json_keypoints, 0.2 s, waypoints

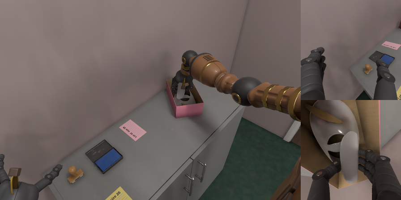R 724 -516 72, 24 -9 -97, 78 61 14, 29, tips 0 -24 144, 23 24 147, 0 23 147, -23 22 147. L 665 255 276, 83 -46 -31, -55 -74 -39, 126, tips 0 76 145, 23 -74 147, 0 -74 147, -23 -74 147. Camera 190 206 788, 55 -50 -67, -70 -71 -5
{"right": {"points": [694.8, -504.5, 187.8, 705.0, -530.7, 68.6, 743.4, -500.5, 75.4], "thumb": [0.0, -23.9, 144.4], "index": [23.0, 24.3, 146.7], "middle": [0.0, 23.2, 146.7], "ring": [-23.0, 22.4, 146.7]}, "left": {"points": [565.3, 310.6, 312.8, 625.0, 201.4, 247.7, 705.5, 309.3, 304.6], "thumb": [0.0, 75.8, 144.9], "index": [23.0, -74.1, 146.5], "middle": [0.0, -74.1, 146.5], "ring": [-23.0, -74.1, 146.5]}}

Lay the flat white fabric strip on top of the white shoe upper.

{"right": {"points": [690.9, -500.5, 215.4, 701.4, -526.1, 96.2, 738.5, -496.9, 102.7], "thumb": [0.0, -23.8, 144.3], "index": [23.0, 23.5, 146.5], "middle": [0.0, 22.9, 146.4], "ring": [-23.0, 22.5, 146.6]}, "left": {"points": [565.1, 310.7, 312.9, 624.9, 201.5, 247.8, 705.3, 309.4, 304.7]}}
